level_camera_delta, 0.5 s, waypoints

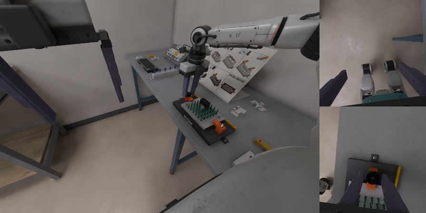R 153 335 461, 0 100 0, 89 0 45, 42. L -159 156 175, 0 100 0, 90 0 44, 128. Base. Head -26 43. Camera 405, 0 68 73, 100 0 0

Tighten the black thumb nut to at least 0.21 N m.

R499500500500501500497 L499500500 E501500
